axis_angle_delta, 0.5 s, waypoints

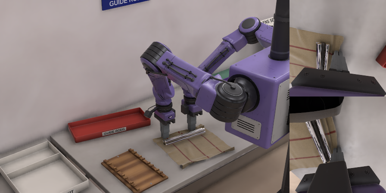R 448 -55 814, -6 2 -100, 96 -28 -6, 2. L 488 73 813, -5 1 -100, 96 -28 -6, 2. Base. Camera -582 1209 1815, 64 -61 -46, -70 -72 -2

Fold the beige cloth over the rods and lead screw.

right position: -0.3 0.0 1.0; rotation: -0.29 -0.96 -0.03 2.4; gripper: 0.0
left position: -0.3 0.1 1.4; rotation: -0.27 -0.96 -0.01 2.6; gripper: 0.0
base: 0.0 0.0 0.0
